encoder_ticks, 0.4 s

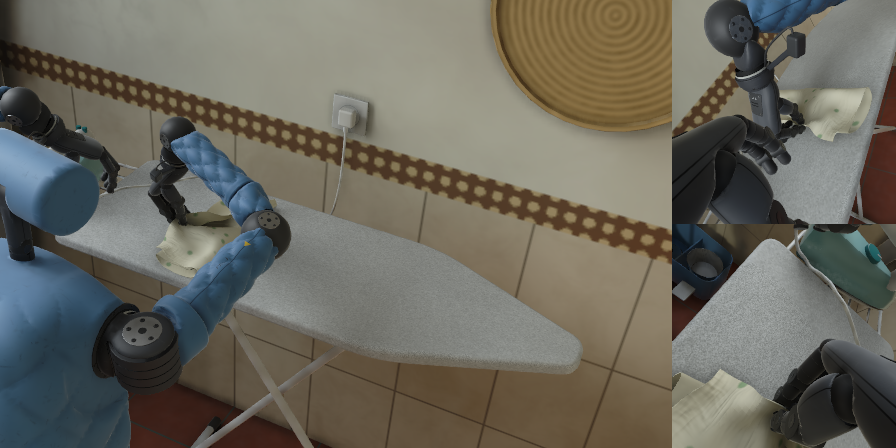R joints 112 12 -77 82 90 -90 -12, 570 -7 920, 7 -41 -91, 17 90 -40, 0, tips 16 40 123, 24 53 125, 6 57 126, -13 53 122. L joints 152 50 -99 127 104 -66 45, 451 123 1022, 0 0 -100, -81 59 0, 60, tips 17 -9 123, 27 -85 124, 6 -85 124, -16 -85 121. Torso joints 175. Camera -645 -861 1930, 77 31 -56, 42 -91 7
3324,2181,1172,2986,3073,1018,1913,0,16,40,123,24,53,125,6,57,126,-13,53,122,3772,2616,919,3494,3237,1296,2554,60,17,-9,123,27,-85,124,6,-85,124,-16,-85,121,175

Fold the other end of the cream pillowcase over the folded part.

3298,2222,1198,3018,3088,1081,1914,61,17,8,123,27,85,124,6,85,124,-16,85,121,3773,2616,919,3494,3237,1296,2555,60,17,-9,123,27,-84,124,6,-85,124,-16,-85,121,174
